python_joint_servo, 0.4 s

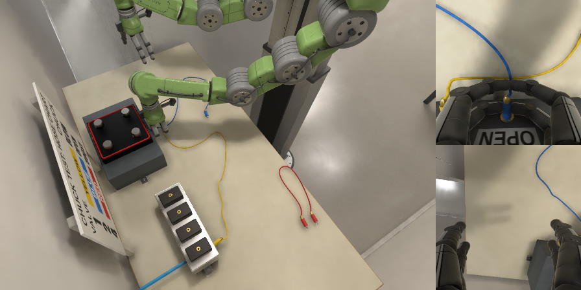R joints 36 -31 95 53 108 161 -18, 375 -416 187, 0 0 -100, 0 100 0, 126, tips 18 -74 147, 18 74 147, -18 74 147, -18 -74 147. L joints -39 35 4 61 136 125 73, 494 -142 35, 0 0 -100, 23 97 0, 0, tips 18 8 131, 18 -4 131, -18 -13 130, -18 10 128. Torso joints 779. Base. Camera 700 440 895, -34 -38 -86, -76 65 1
right.servo_j([0.633, -0.544, 1.662, 0.930, 1.890, 2.814, -0.314])
right.gripper.move(0.126)
right.move_thumb(0.018, -0.074, 0.147)
right.move_index(0.018, 0.074, 0.147)
right.move_middle(-0.018, 0.074, 0.147)
right.move_ring(-0.018, -0.074, 0.147)
left.servo_j([-0.685, 0.612, 0.068, 1.062, 2.381, 2.174, 1.267])
left.gripper.move(0.000)
left.move_thumb(0.018, 0.008, 0.131)
left.move_index(0.018, -0.004, 0.131)
left.move_middle(-0.018, -0.013, 0.130)
left.move_ring(-0.018, 0.010, 0.128)
torso.move(0.779)
base.move(0.000, 0.000, 0.000)

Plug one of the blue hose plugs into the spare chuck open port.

right.servo_j([0.631, -0.533, 1.655, 0.924, 1.890, 2.813, -0.311])
left.servo_j([-0.676, 0.647, 0.053, 1.025, 2.396, 2.146, 1.278])
left.move_thumb(0.018, -0.007, 0.120)
left.move_index(0.018, 0.016, 0.115)
left.move_middle(-0.018, 0.007, 0.118)
left.move_ring(-0.018, -0.007, 0.117)
